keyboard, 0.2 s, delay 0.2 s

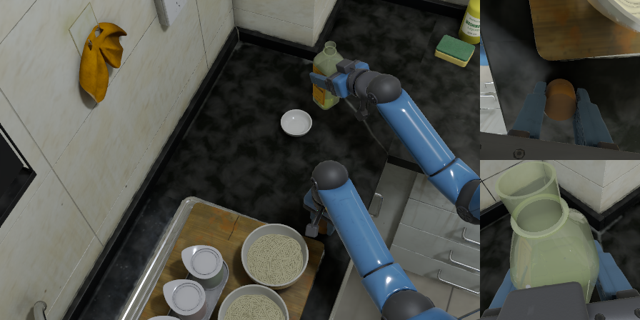R 142 1200 1001, -51 50 70, 81 0 59, 66. L 115 1324 627, 0 100 0, -80 0 60, 34. Camera 1358, -6 85 52, 100 7 0

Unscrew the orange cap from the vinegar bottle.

R> x10 L> d1 f5 x33
